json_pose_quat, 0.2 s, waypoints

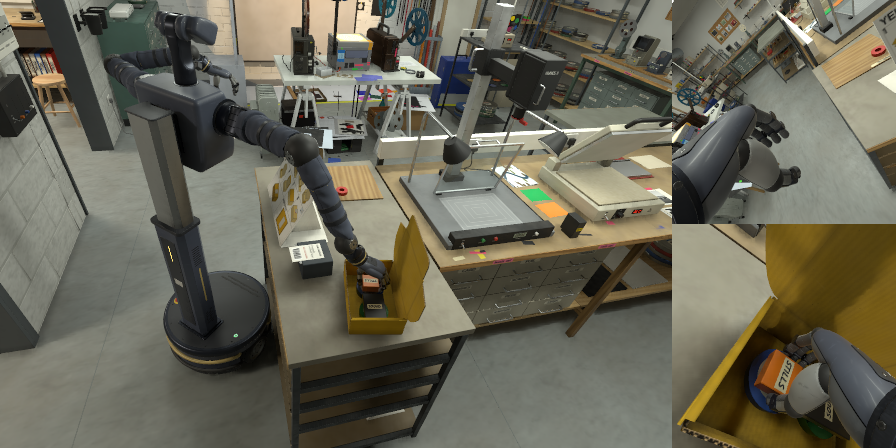R 38 -773 902, 0 0 -100, 55 -84 0, 51, tips 15 13 124, 21 79 125, 4 79 125, -12 79 122, -28 73 109. L 444 210 1200, 13 -11 -99, -75 64 -17, 44, tips 15 -17 124, 21 -76 125, 4 -76 125, -13 -76 121, -28 -79 110. Base. Camera -805 -1044 1860, 69 35 -63, 50 -86 8
{"right": {"position": [0.038, -0.773, 0.902], "rotation": [0.000, -0.959, -0.285, 0.001], "gripper": 0.051, "thumb": [0.015, 0.013, 0.124], "index": [0.021, 0.079, 0.125], "middle": [0.004, 0.079, 0.125], "ring": [-0.012, 0.079, 0.122], "little": [-0.028, 0.073, 0.109]}, "left": {"position": [0.444, 0.210, 1.200], "rotation": [0.036, -0.417, 0.905, -0.078], "gripper": 0.044, "thumb": [0.015, -0.017, 0.124], "index": [0.021, -0.076, 0.125], "middle": [0.004, -0.076, 0.125], "ring": [-0.013, -0.076, 0.121], "little": [-0.028, -0.079, 0.110]}, "base": [0.000, 0.000, 0.000]}

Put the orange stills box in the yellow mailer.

{"right": {"gripper": 0.054, "thumb": [0.015, 0.011, 0.124], "index": [0.021, 0.082, 0.125], "middle": [0.004, 0.082, 0.125], "ring": [-0.012, 0.082, 0.122], "little": [-0.028, 0.076, 0.109]}, "left": {"position": [0.444, 0.209, 1.200], "rotation": [0.036, -0.414, 0.906, -0.077], "gripper": 0.043, "index": [0.020, -0.076, 0.125], "middle": [0.004, -0.077, 0.125], "little": [-0.028, -0.079, 0.109]}}
